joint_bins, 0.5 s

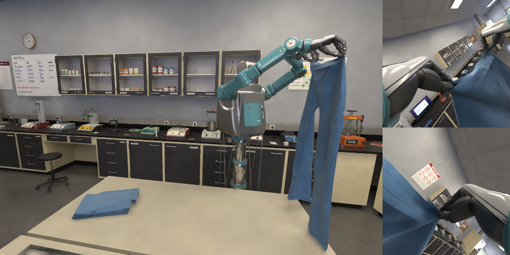R joints 104 20 -61 56 67 -41 3, 689 -96 982, 70 26 -66, 54 42 73, 0, tips 15 37 125, 21 49 125, 4 48 125. L joints 132 29 -80 104 60 -93 81, 470 96 999, 62 -5 -79, -78 -16 -60, 0, tips 15 -40 126, 23 -50 126, 6 -52 126. Torso joints 697. Base. Camera 1112 -1147 778, -85 49 -18, 49 87 1

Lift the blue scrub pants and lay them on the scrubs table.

132 121 128 117 125 133 120 0 128 128 128 128 128 128 128 128 128 129 127 127 127 128 125 129 1 128 128 128 128 128 128 128 128 128 128 128 128 128
